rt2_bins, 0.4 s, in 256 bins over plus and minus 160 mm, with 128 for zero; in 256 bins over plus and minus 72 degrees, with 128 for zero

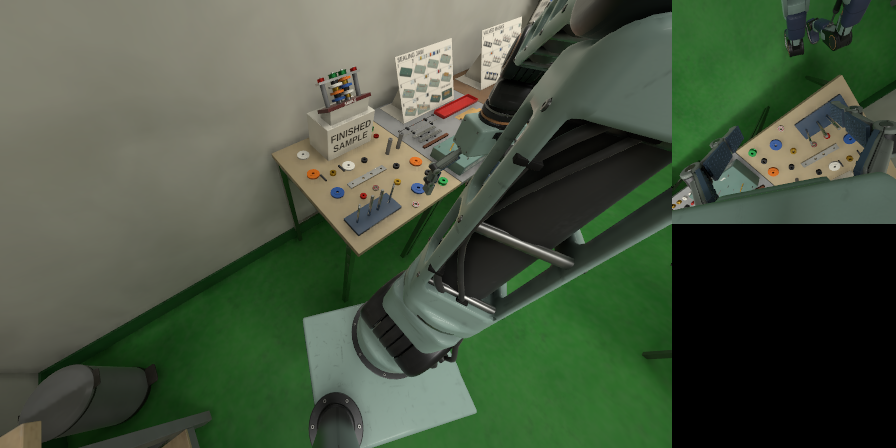R 304 -261 286, 0 0 -100, 0 100 0, 138. Base. Camera -11 119 704, 54 -13 -83, -23 -97 0

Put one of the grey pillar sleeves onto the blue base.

0 128 128 128 128 128 128 0 129 73 139
